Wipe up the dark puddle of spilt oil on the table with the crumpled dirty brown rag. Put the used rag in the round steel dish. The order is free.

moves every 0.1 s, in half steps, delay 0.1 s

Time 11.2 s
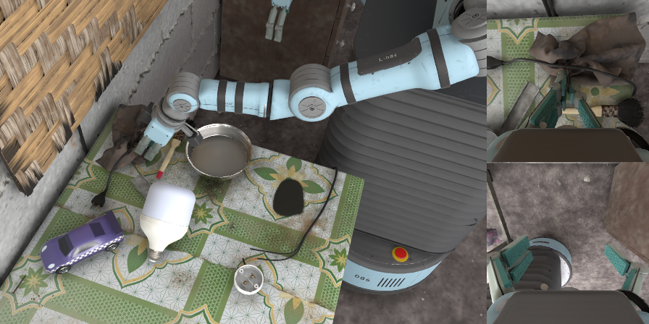C555 R541741540500600500531500595120e598693521 L460732417460591507531506595004e543671408

hold
hold
hold
hold
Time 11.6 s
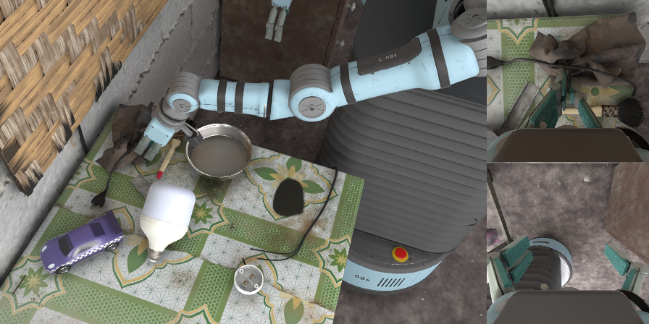C555 R541741540500600500531500595120e598693521 L460732417460591507531506595004e543671408

hold
hold
hold
hold
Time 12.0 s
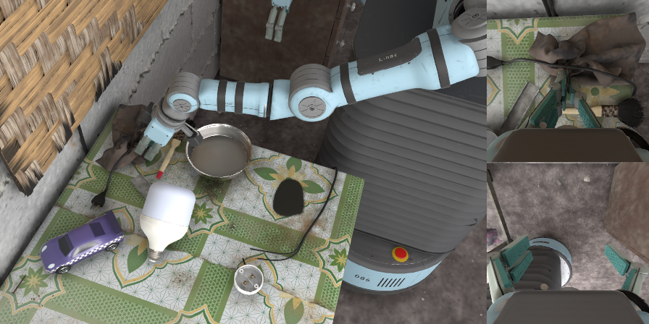C555 R541741540500600500531500595120e598693521 L460732417460591507531506595004e543671408

hold
hold
hold
L503502497
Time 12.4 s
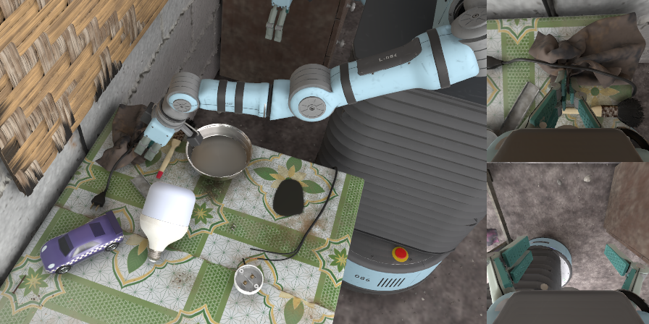C555 R541741540500600500531500595120e598693521 L460732417460591507531506595004e543671408

L510490481
L517474460
L519464450
L521460450502500501500
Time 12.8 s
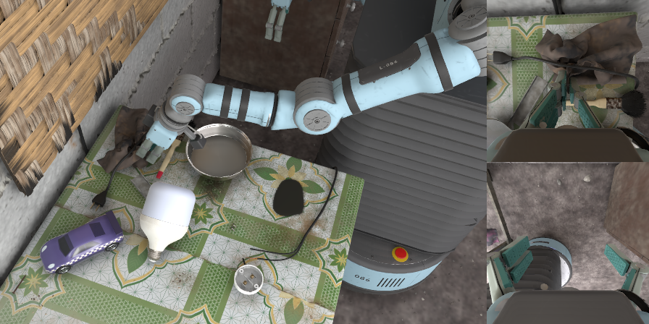C555 R541741540500600500531500595120e598693521 L463728410459591507530506595004e547677401

L521454457
L521440461502500496500
L520424467501500494500
L522410475501500492500
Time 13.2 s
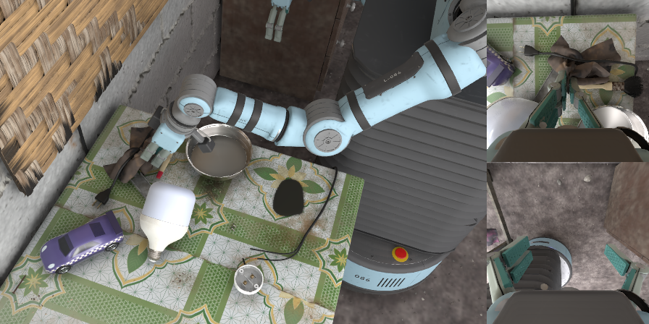C555 R541741540500600500531500595120e598693521 L468715402460591508530505595004e549677392

L521404481502502490500
L520402483502502490500
L520400483501500492500
L520410484501500492500
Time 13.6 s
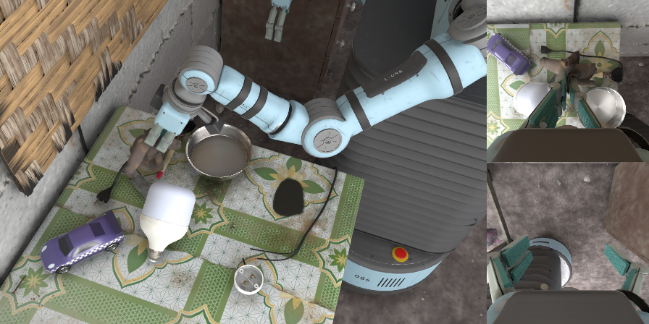C555 R541741540500600500531500595120e598693521 L472696399464593509531503595004e546672388

L514446488
hold
L501498498
hold
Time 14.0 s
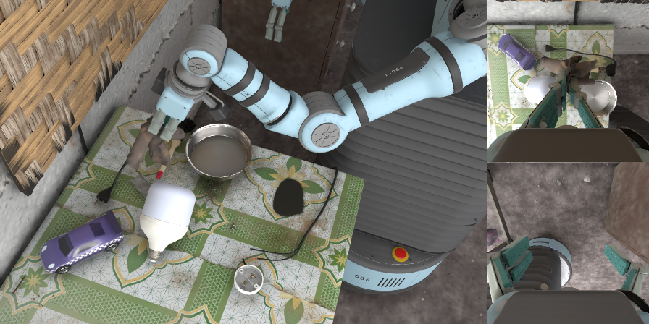C555 R541741540500600500531500595120e598693521 L474687397467594510531501595004e543666387

hold
hold
hold
hold
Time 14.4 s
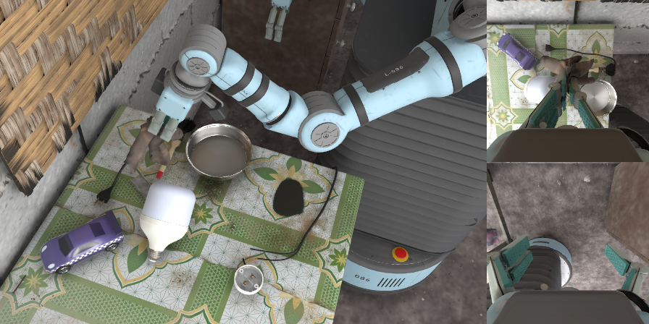C555 R541741540500600500531500595120e598693521 L474687397467594510531501595004e543666387

hold
hold
hold
hold
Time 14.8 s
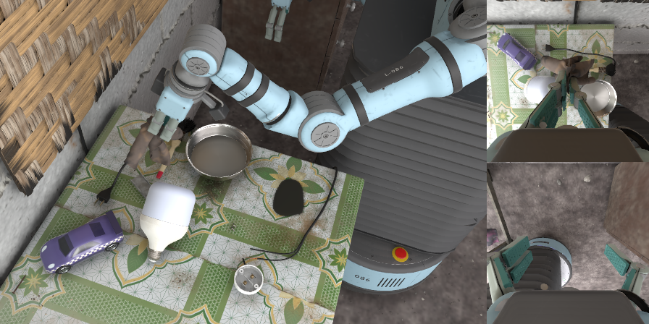C555 R541741540500600500531500595120e598693521 L474687397467594510531501595004e543666387

hold
hold
hold
hold
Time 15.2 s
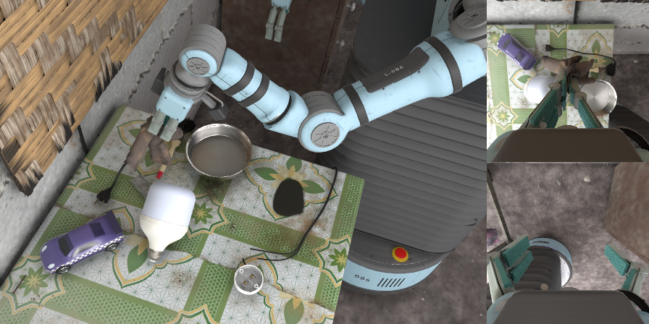C555 R541741540500600500531500595120e598693521 L474687397467594510531501595004e543666387

hold
hold
L520498498504500502500
L544498495510500502500
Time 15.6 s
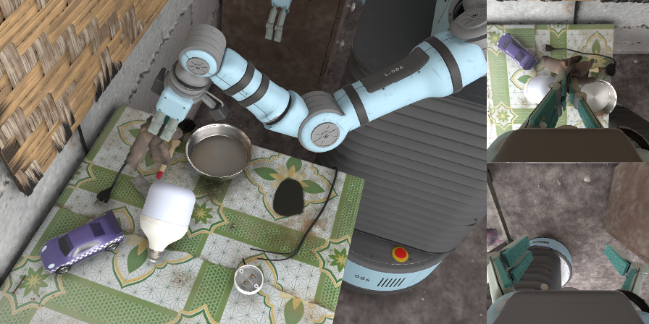C555 R541741540500600500531500595120e598693521 L476687397466594510531501595004e544667385

L568500488511500500500
L587502485511502496500
L598502485507504488500
L602500485503504482500
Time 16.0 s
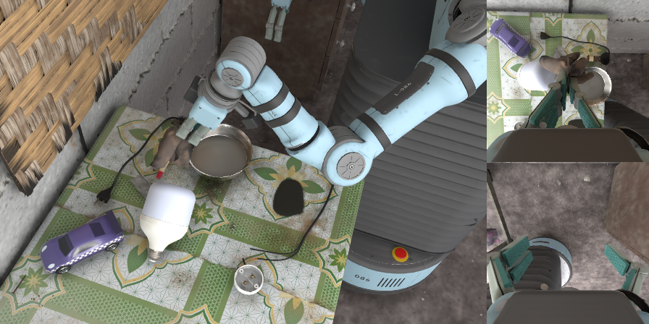C555 R541741540500600500531500595120e598693521 L491687394466593516531495595004e553671373

L598500483501504478500
L599502482498504473500
L599506482496502470500
L599510482491502470500
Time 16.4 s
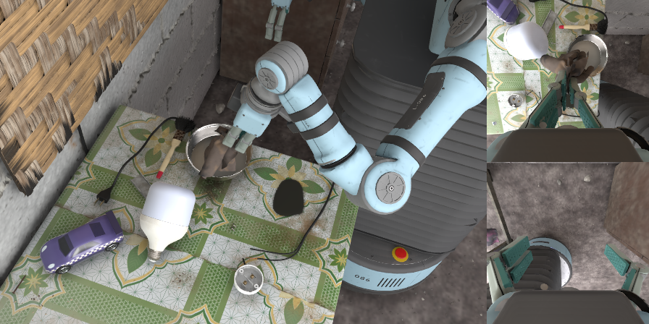C555 R541741540500600500531500595120e598693521 L512687391479597514532493595004e564666356

L599516482487502470500
L600524480482502471500
L596530480479502472500
L592538478479500473500
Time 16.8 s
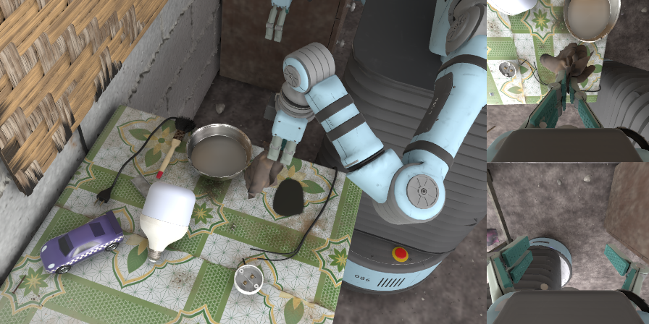C555 R541741540500600500531500595120e598693521 L535693387500600501531500595004e573657345

L579552479481500479500
L564568484484500487500
L543582490
L525586493502500501500
